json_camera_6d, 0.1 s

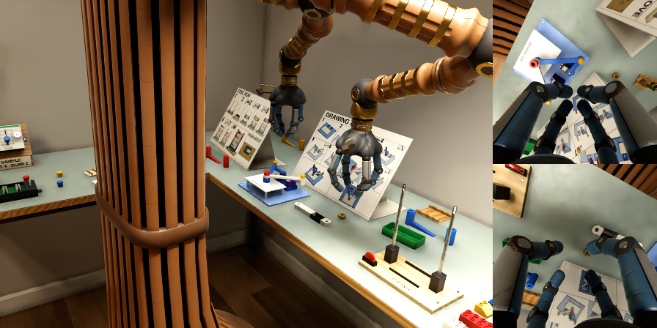R 324 66 1272, -4 93 36, -18 -36 92, 60, tips 0 -40 179, 39 0 179, 0 40 179, -40 0 179. L 146 -120 1573, -4 94 35, -42 -33 84, 19, tips 0 19 178, 19 0 178, 0 -19 178, -19 0 178. Base. Camera 652, 4 -93 -36
{"right": {"position": [0.324, 0.066, 1.272], "rotation": [-0.984, 0.028, -0.178, -0.177, -0.356, 0.918], "gripper": 0.060, "thumb": [0.000, -0.040, 0.179], "index": [0.039, 0.000, 0.179], "middle": [0.000, 0.040, 0.179], "ring": [-0.040, 0.000, 0.179]}, "left": {"position": [0.146, -0.120, 1.573], "rotation": [-0.904, 0.117, -0.410, -0.425, -0.333, 0.842], "gripper": 0.019, "thumb": [0.000, 0.019, 0.178], "index": [0.019, 0.000, 0.178], "middle": [0.000, -0.019, 0.178], "ring": [-0.019, 0.000, 0.178]}, "base": [0.000, 0.000, 0.000]}

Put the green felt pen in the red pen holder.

{"right": {"position": [0.324, 0.066, 1.272], "rotation": [-0.984, 0.029, -0.178, -0.177, -0.356, 0.918], "gripper": 0.060, "thumb": [0.000, -0.040, 0.179], "index": [0.040, 0.000, 0.179], "middle": [0.000, 0.040, 0.179], "ring": [-0.040, 0.000, 0.178]}, "left": {"position": [0.176, -0.159, 1.613], "rotation": [-0.932, 0.092, -0.352, -0.361, -0.342, 0.867], "gripper": 0.013, "thumb": [0.000, 0.018, 0.176], "index": [0.017, 0.000, 0.176], "middle": [0.000, -0.017, 0.177], "ring": [-0.017, 0.000, 0.177]}, "base": [0.000, 0.000, 0.000]}
